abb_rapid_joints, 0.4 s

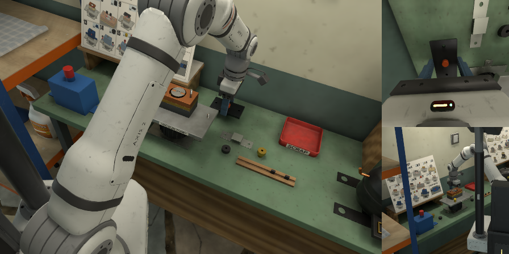R joints -53 39 89 0 52 -98, 422 472 48, 0 0 -100, -49 -87 0, 58. Torso joints 455. Base. Camera 206 -188 648, 11 68 -72, 99 -8 8
MoveAbsJ [-52.5,39.1,89.4,-0.1,51.6,-98.0], vmax, fine, tool0;
g_MoveTo 57.6;
Set_torso [455.0];
Set_base [0.0,0.0,0.0];

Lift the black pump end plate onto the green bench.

MoveAbsJ [-52.6,41.5,90.6,-0.2,47.7,-97.9], vmax, fine, tool0;
g_MoveTo 47.6;
Set_base [0.1,0.0,0.0];
